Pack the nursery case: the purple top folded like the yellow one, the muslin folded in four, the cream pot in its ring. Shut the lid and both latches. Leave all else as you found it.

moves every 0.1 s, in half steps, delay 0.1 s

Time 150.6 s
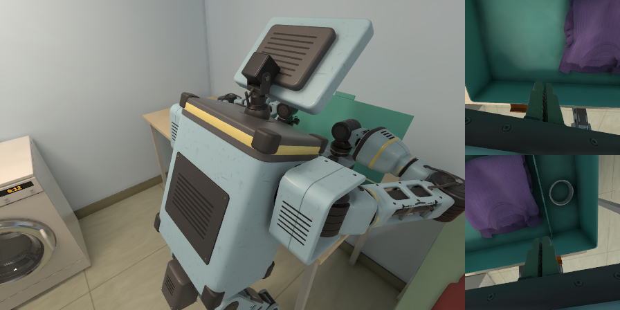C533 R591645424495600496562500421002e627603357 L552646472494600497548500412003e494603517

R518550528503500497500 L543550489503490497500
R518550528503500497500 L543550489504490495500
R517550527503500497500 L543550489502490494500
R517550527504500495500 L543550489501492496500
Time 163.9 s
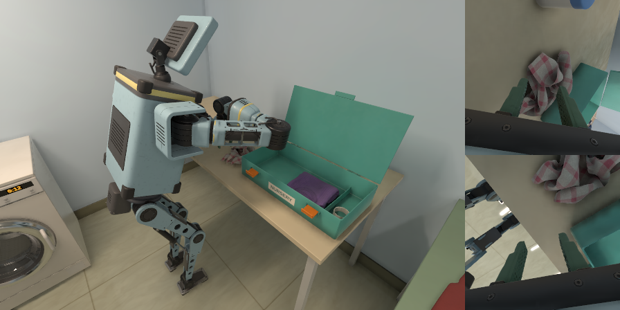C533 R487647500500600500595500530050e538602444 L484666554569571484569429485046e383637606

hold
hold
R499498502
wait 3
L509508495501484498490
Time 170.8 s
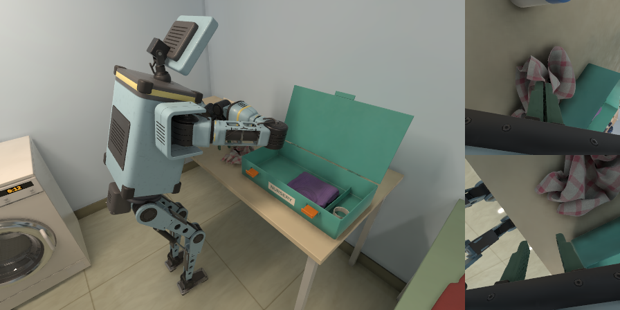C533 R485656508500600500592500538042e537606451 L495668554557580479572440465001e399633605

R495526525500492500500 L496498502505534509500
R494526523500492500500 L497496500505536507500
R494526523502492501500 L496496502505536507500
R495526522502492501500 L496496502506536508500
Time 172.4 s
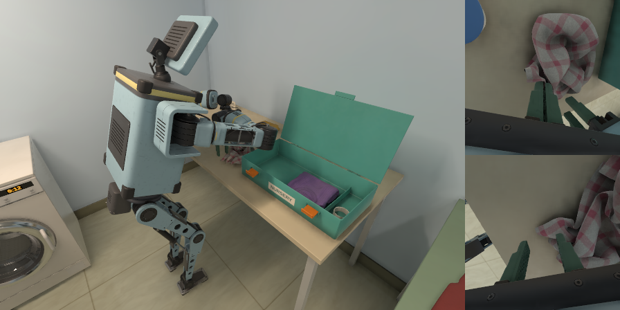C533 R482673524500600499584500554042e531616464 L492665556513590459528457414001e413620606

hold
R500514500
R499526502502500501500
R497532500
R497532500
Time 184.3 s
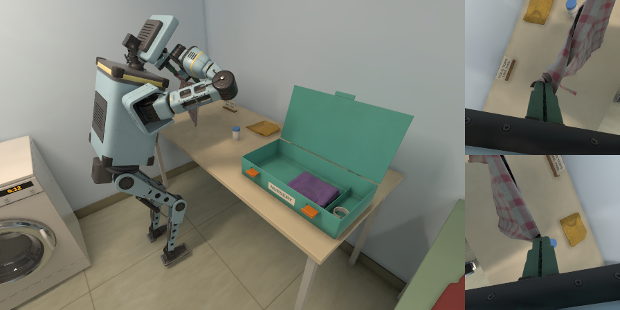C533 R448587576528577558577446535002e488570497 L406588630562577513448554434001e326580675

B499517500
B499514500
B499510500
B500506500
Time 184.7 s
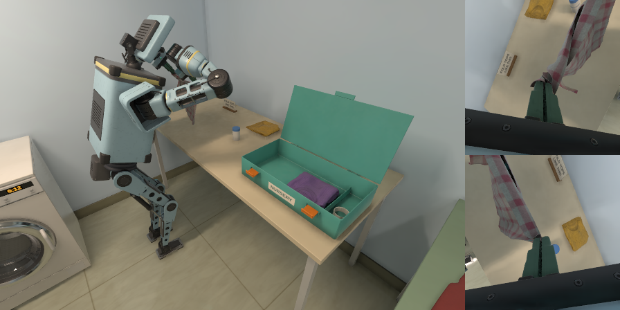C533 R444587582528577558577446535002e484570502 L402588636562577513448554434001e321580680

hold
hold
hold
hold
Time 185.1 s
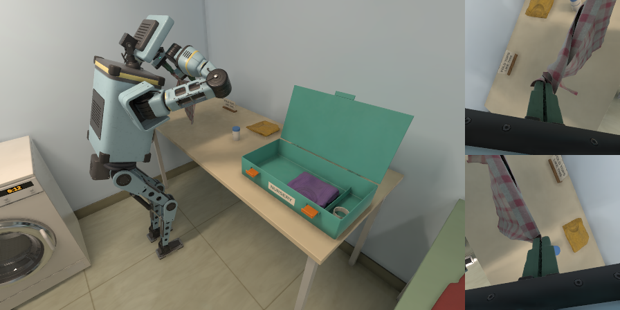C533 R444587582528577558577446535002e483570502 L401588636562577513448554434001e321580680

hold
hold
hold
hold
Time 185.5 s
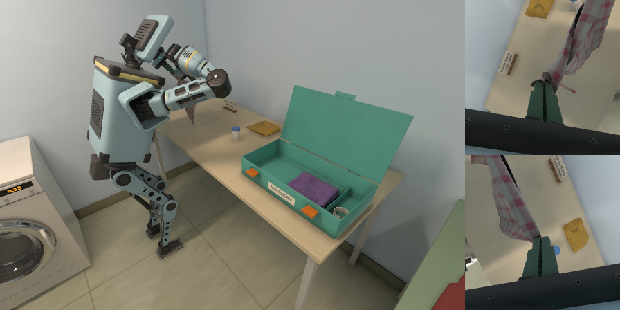C533 R443587582528577558577446535002e483570502 L401588636562577513448554434001e321580680

hold
R497496497 L491496505
R494494492 L482494509
R492492491 L478492511500502500500
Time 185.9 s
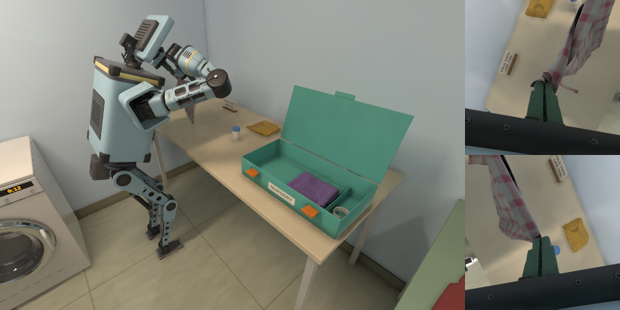C533 R443587582528577558577446535002e483569502 L400587637562577513448554434001e319580680

R492492491498502499500 L478492511
R494492492 L478492511
R494492492 L481494510
L488496508
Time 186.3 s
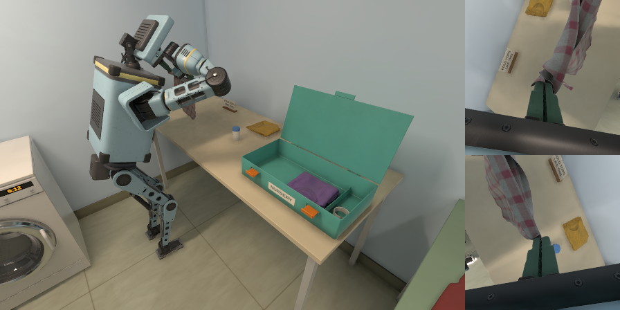C533 R441585580528577557577446535002e483567502 L395586639562577513447554434001e313581680

hold
hold
hold
R500500500
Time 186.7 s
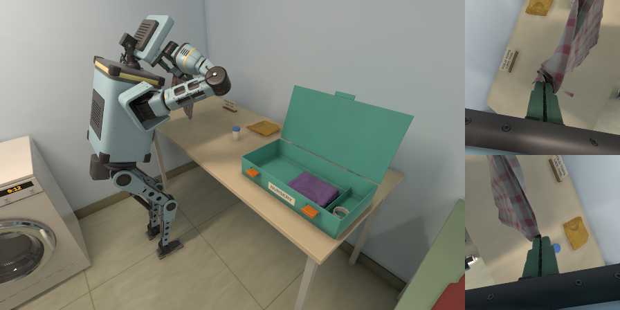C533 R441585580528577557577446535002e483567502 L395585640562577512447554434001e312581680

hold
hold
hold
hold
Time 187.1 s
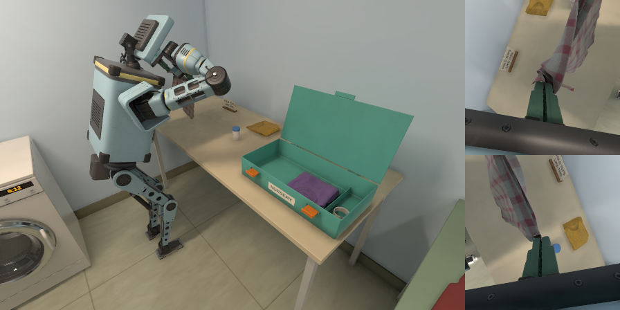C533 R441585580528577557577446535002e483567503 L394585640562577513447554434001e312581680

hold
hold
hold
hold
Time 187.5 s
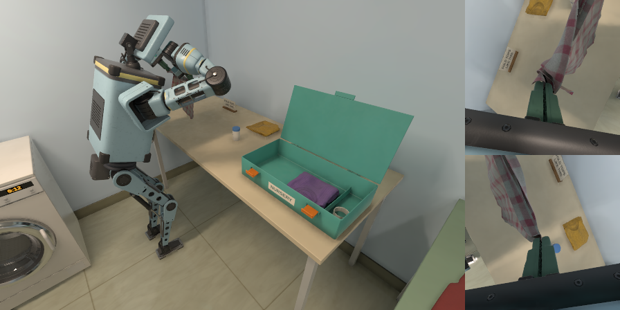C533 R441585580528577557577446535002e483567503 L394585640562577513447554434001e312581680

hold
hold
hold
hold
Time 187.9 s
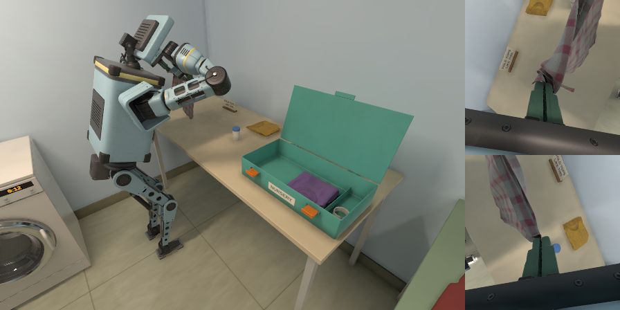C533 R441585580528577557577446535002e483567503 L394585640562577513447554434001e312581680

hold
R502500501497500500500 L503500500494488501500
R505500504496500499500 L508500499489474501500
R505500507496500499500 L513500497486470501500
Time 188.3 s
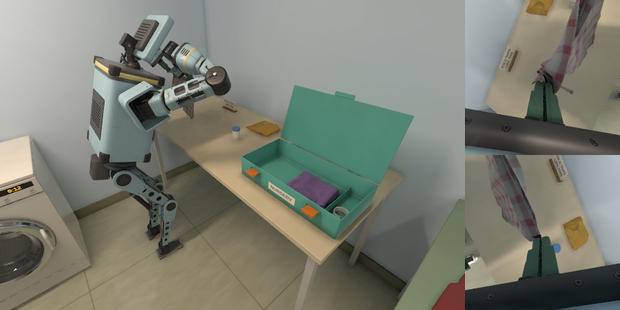C533 R441585580528578556577447536002e483567503 L395585640561578515453550427001e315580680

R503500505496500499500 L511500496485470503500
R502500504496500499500 L508502496483470502500
R502500507496500499500 L508500496484470500500
R502500507496500499500 L509500495484470500500
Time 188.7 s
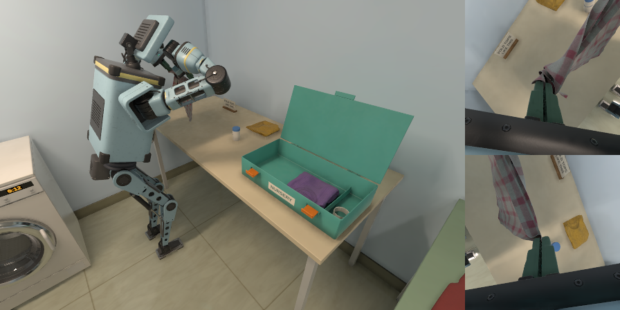C533 R442585581528579554576447537002e482566505 L397586639557580518469541414001e322577680

R502500507 L511500496483470502500
R503500505496500499500 L511502496485470503500
R503500505 L509500495486470501500e523482498
R502500507496498499500e500498503 L509500495484470500500e512476495
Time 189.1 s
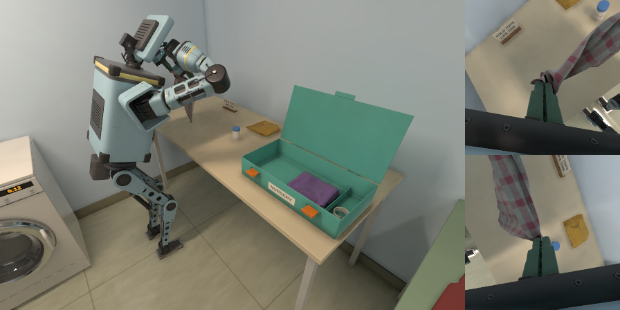C533 R442585583529581551576448539002e482565507 L399586638551584521489530405001e328574679

R501500506496498499500e499498507 L508500496484470500500e505474494
R500500503 L505500497483472499500e503484497
L501496498482472493500
L500504500482470493500
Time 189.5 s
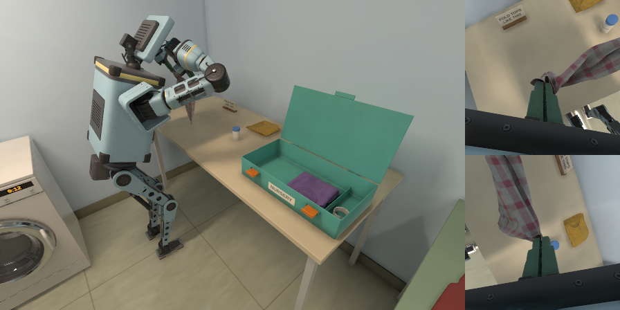C533 R442584584529582550575449541002e481565508 L401585637547586521511518402001e329570678

L500502500485470493500
L500500500485472493500
L500498500484472492500
L500498500484472492500
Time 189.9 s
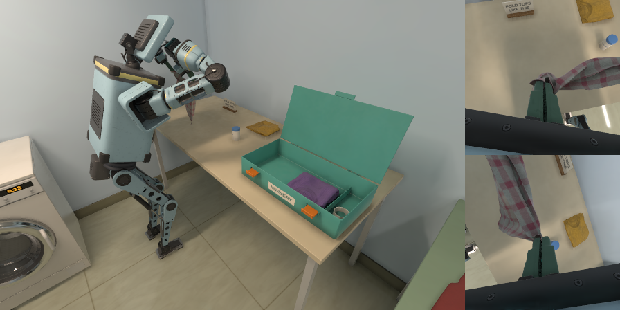C533 R443585584529582550576449541002e482565508 L401586637547586521534505406001e328570678

L500500500485472493500
L500500500485470493500
L500500500484470492500
L500500500484472492500
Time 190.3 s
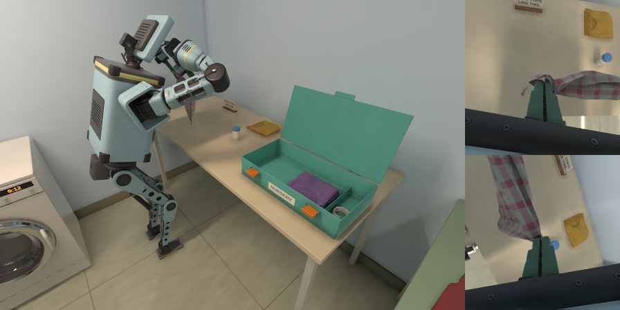C533 R443585584529582550576449541002e482565508 L401586637547586522554492416001e328569678

L499500502482472493500
L500500500484472494500e496494499
L500500500485470493500
L500500500484470492500
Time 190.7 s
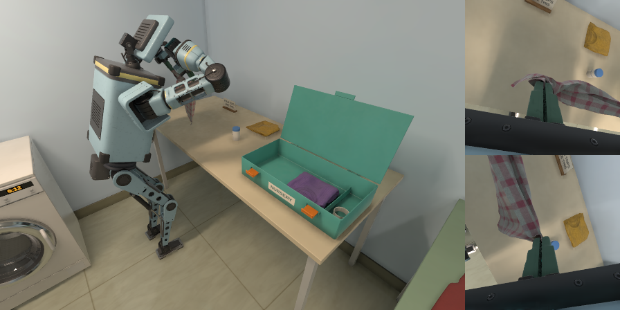C533 R442585584529582550576449541002e482565508 L401586637547586521570479432001e328569678

L500500500484472492500
L500500500484470492500
L500500500482468493500
L500500500482468493500
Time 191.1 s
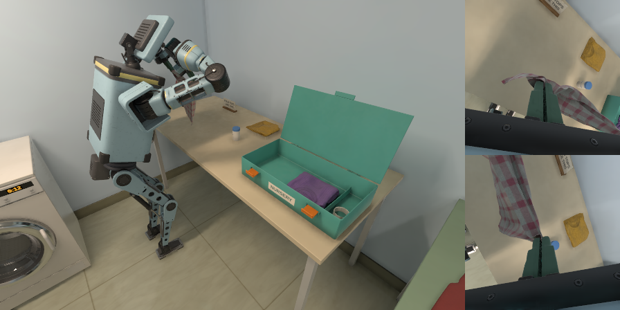C533 R442585584529582550576449541002e482565508 L401586637547585522582466453001e327568678

L500500500484468492500
L500500500484468492500
L500500500481468492500
L500500500481468492500
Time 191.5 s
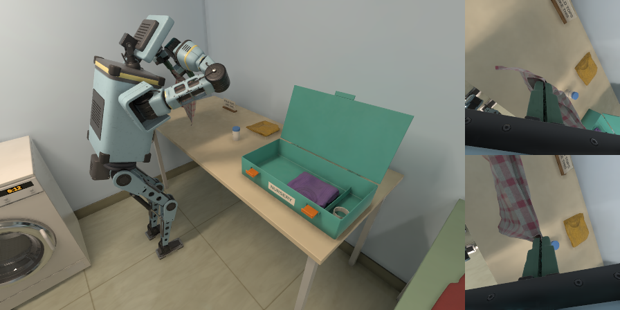C533 R442585584529582550576449541002e482565508 L401586637547586522588457480001e327568678

L500500500484468492500
L500500500484468492500e494492498
L500500500484470492500
L500500500482470490500
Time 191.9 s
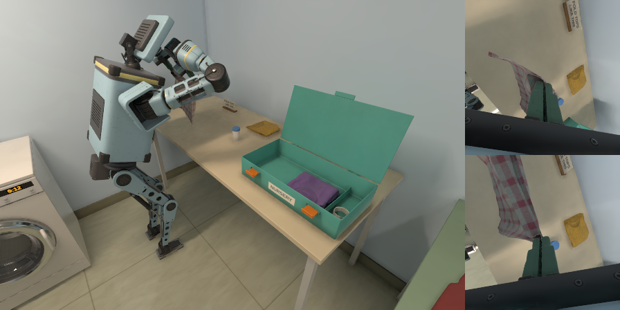C533 R442585584529582550576449541002e482565508 L401586637547585522586450511001e326567678

L500500500481468492500
L500500500481468492500
L500500500484470492500
L500500500491482495500
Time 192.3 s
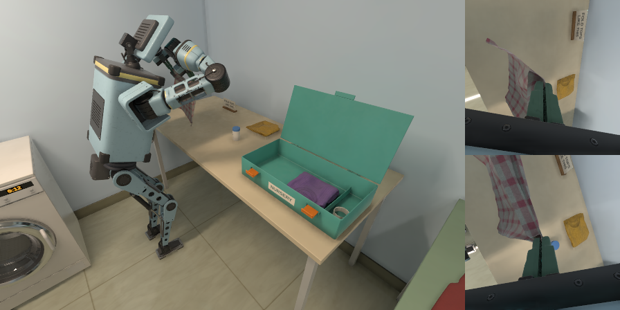C533 R443585584529582550576449541002e482565508 L401586637547586521578448535001e326567678

L500500500497494500500
hold
L500500500500500500500
hold
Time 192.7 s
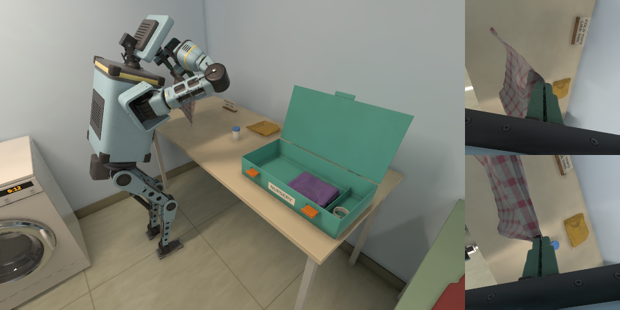C533 R442585584529582550576449541002e482565508 L401586637547586521576448540001e326567678

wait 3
R505506528498500499500 L503504531496490505500
R510510557497500497500 L509510562494480508500
R511514571495500496500 L510512576492476509500
R512512570497500495500 L508512575492476509500
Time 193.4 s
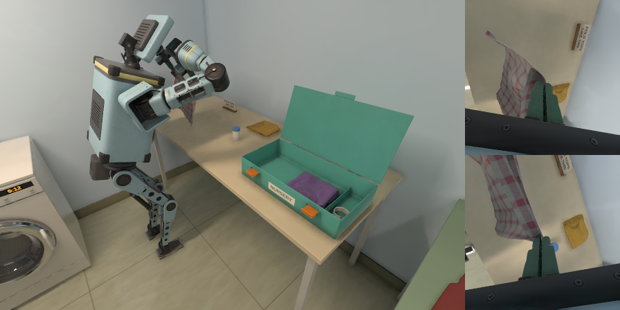C533 R444587594530583547575449542002e480565516 L402588648540589523573454551001e325570678

R513512566498500496500 L508510572492478509500
R513512566497500497500 L509508570495478509500
R512512567495500496500 L509510570494476511500e504504501
R512512567 L508510572494476511500e507502501
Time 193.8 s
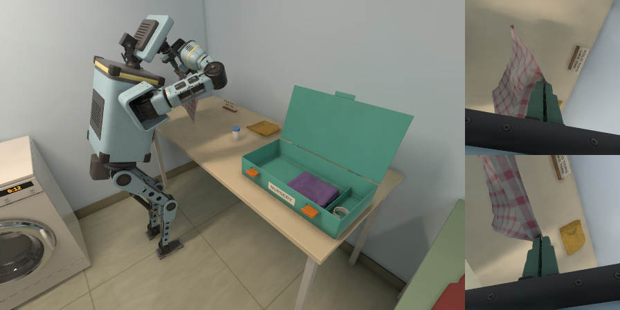C533 R447589606532584545574449543002e477566528 L404590662530592524567462564001e325572679

R512510567498500496500 L508510572494478508500e511498499
R512508567497498495500 L509510567494478508500e510492498
R512512567 L508510569494478511500e514486496
R514514564498500496500 L511510569492478509500e521490497
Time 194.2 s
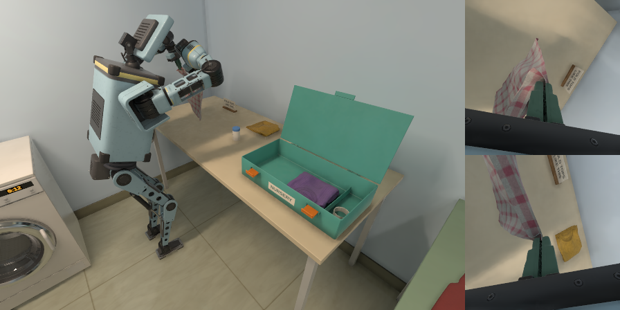C533 R449591621534584543572448546002e472566538 L406592677519595523557470577001e327570679

R526512553 L525510557486480504500e525498498
R539510543 L538510545480482499500
R546510536503500497500 L543510539478484498500
R548514532 L545512537478484498500
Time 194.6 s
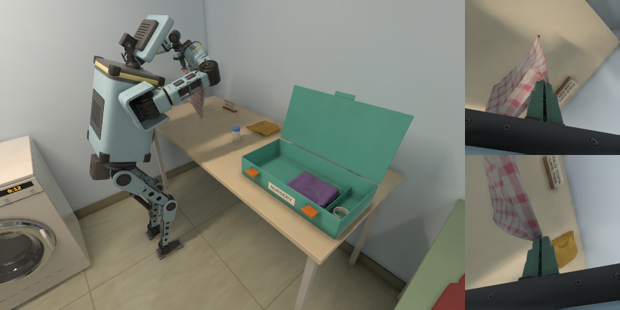C533 R456594633535584542572447546002e470569543 L412594689513598513546482587001e336571678

R547512534503500497500 L543512539477484496500
R547512537503500497500 L542510540477484496500
R545512537503500497500 L544512541478486498500
R544510534e491504514 L543510539478486498500
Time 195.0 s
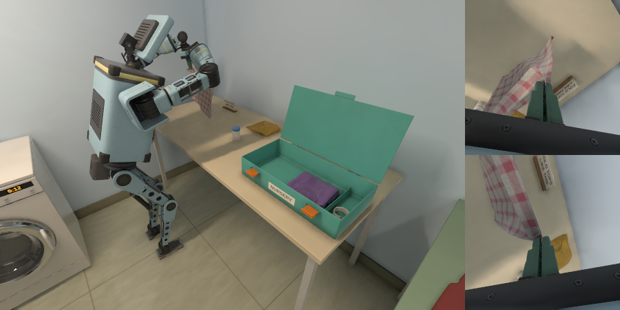C533 R467597641537583543571445545002e469572546 L422597698514599496535498594001e349571675

R537508528503500497500 L535508529483488499500
R527504520 L526506522488490498500
R521506515 L522504521491492498500
R520504517 L520504519491492498500
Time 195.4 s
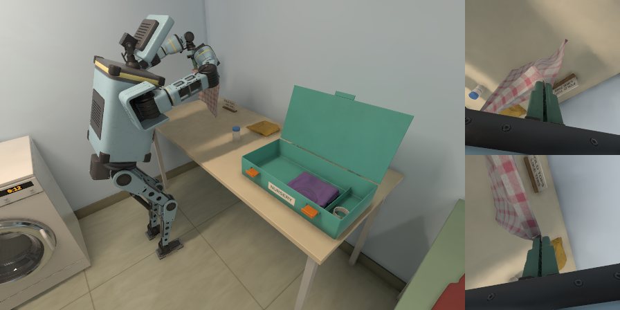C533 R475599647538582544570444544002e467573549 L430599705517597484526511596001e363570669

R514504512501500498500 L512502510493494499500
hold
L499498502
R498498499
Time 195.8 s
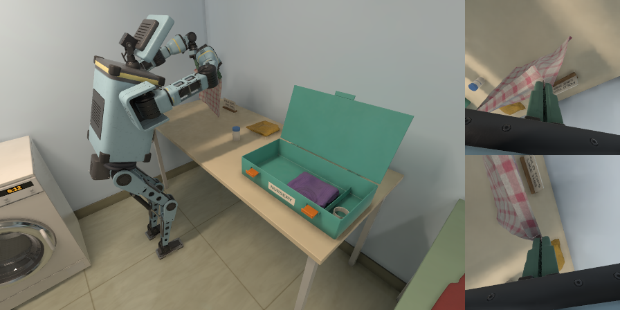C533 R476599648538581544569443544002e467573550 L431599706518597482524514596001e369569665

hold
hold
hold
hold
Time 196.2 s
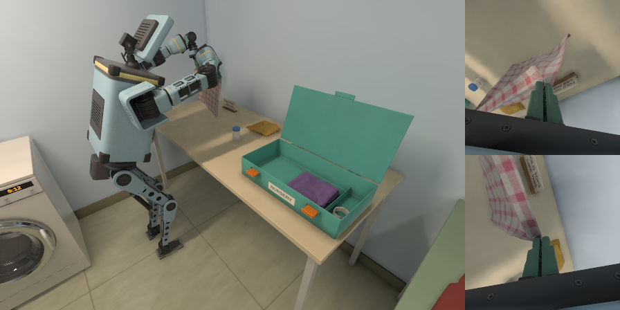C533 R476599648538581544570443544002e467573550 L431599706517597482524514596001e369569665

hold
hold
hold
hold
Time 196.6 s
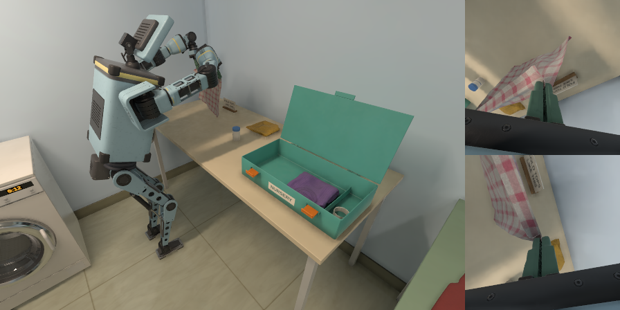C533 R476599648538581544570443544002e467573550 L431599706518597482524514596001e369569665

hold
hold
hold
hold
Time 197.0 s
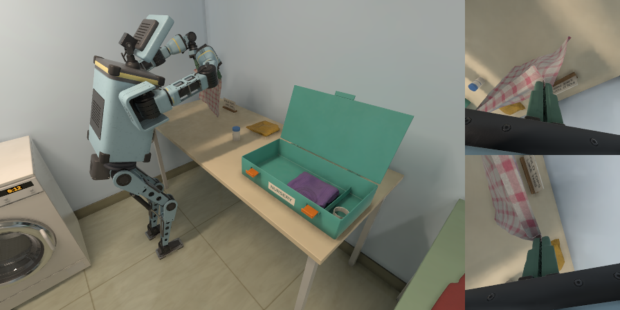C533 R476599648538581544570443544002e467573550 L431599706518597482524514596001e369569665

hold
hold
hold
hold
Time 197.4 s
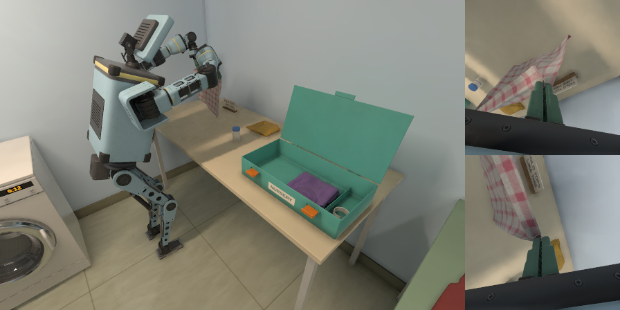C533 R476599648538581544570443544002e467573550 L431599706518597482524514596001e369569665

hold
hold
hold
hold
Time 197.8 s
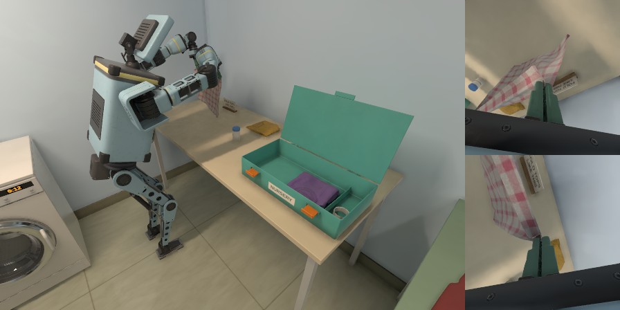C533 R476599648538581544570443544002e467573550 L431599706518597482524514596001e369569665

hold
hold
hold
R497522495 L496524499496496502500
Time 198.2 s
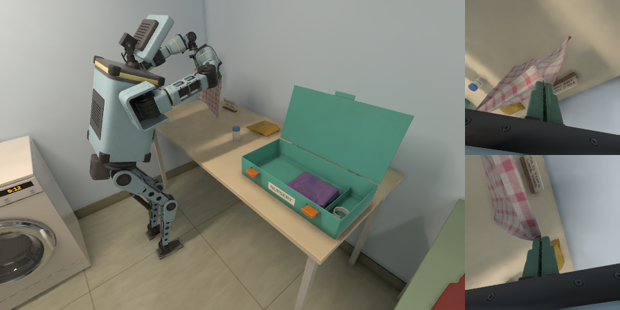C533 R476599648538581544570443544002e467573550 L431599706518597482524514596001e369569665

R495544491 L490546497490492502500
R494554492 L487556500487492503500
R494552492500502500500 L487552500489492501500
R495552488e512520489 L487552497489490501500
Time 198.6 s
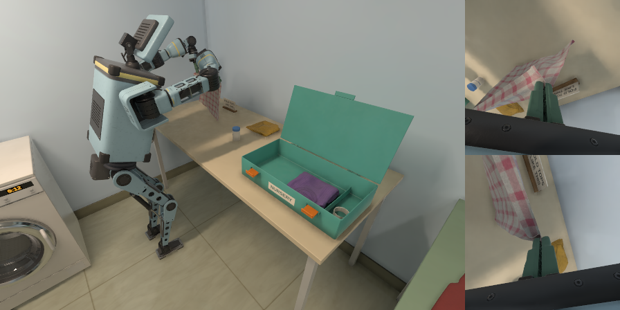C533 R475610646539581544570443543002e469579548 L429610706517595476518521596001e363577671

R492552485 L485552496487490503500
R481552482 L477554486488492505500e462532521
R472556474 L468558479489494507500e444534526
R465556471 L461556475489494507500
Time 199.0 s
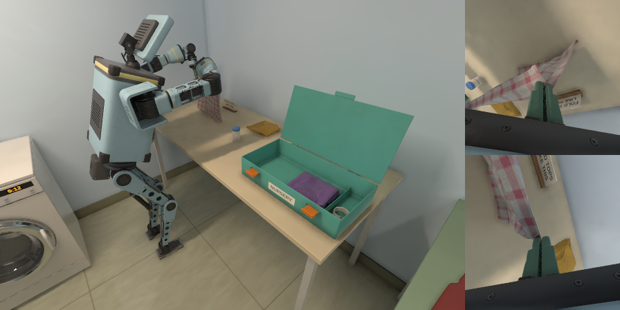C533 R472620643539581544570443543002e472584545 L425620703516594469512529595001e354584676

R463556469 L461556472486492507500
R465556471 L462556474488492508500
R467558470 L464556475489494507500
R467558470e505522491 L464556475489494507500
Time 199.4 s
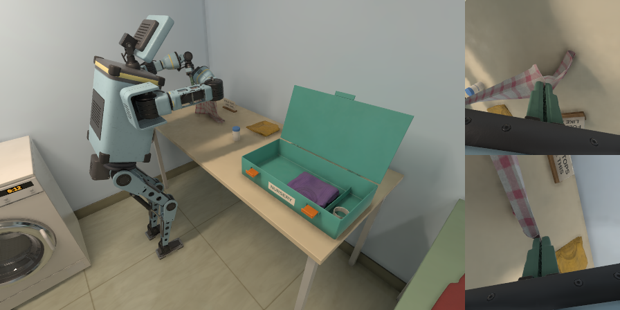C533 R464632637539581544570443543002e474591542 L417633697513592462505538592001e343593679

R463556469 L462556474489494507500
R460550470 L459550471489496507500
R458548465 L456546469492496506500
R458542465 L456542469493496505500
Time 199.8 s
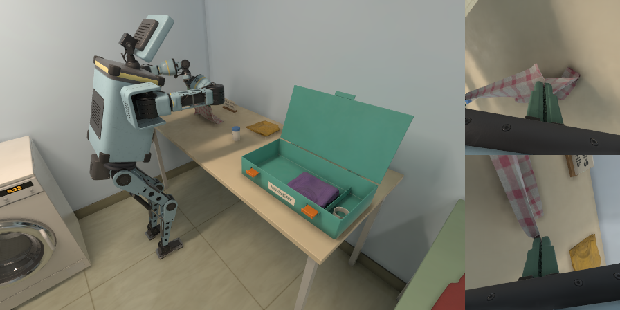C533 R454645630539581544570443543002e475596541 L408646690510589455499545589001e333599681

R458542465 L456542469493496505500
R458542465 L455544470492496506500
R457542467e497520503 L456544469492496506500e454508499
R457542467 L454542467493496505500
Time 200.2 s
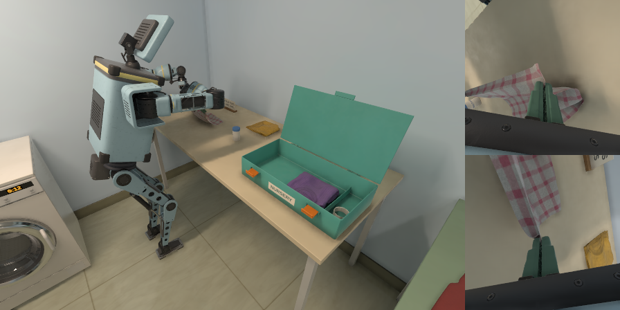C533 R446654623539581544570443543002e474602541 L399654684509587451495550587001e323602681

R457542464 L455542470493496505500
R456542466 L456542469493496505500
R457542464 L454542467493496505500
R452534460 L449536465495494503500
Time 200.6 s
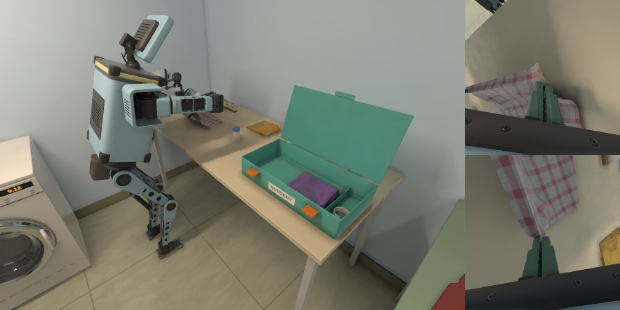C533 R435664615539581544570443543002e472608542 L388664675507584446490554584001e313605679

R445528457e486522514 L442528460496494502500
R442524454 L439524457497494500500
R443522455 L439524457497494500500
R443522455 L441524456496496499500
